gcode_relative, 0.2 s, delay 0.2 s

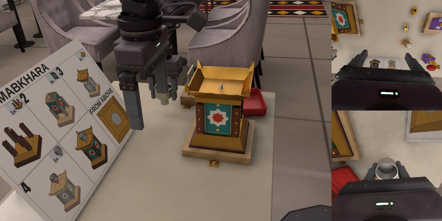R 605 -10 836, 0 0 -100, 100 4 0, 54. L 495 332 1021, 0 0 -100, 0 100 0, 110. Camera 297 763 1296, 31 -79 -53, -94 -32 -8

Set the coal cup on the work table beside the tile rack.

T1 G91 G1 X-0.2 Y0.4 Z-4.8 A0.0 B0.0 C0.0 S47.2
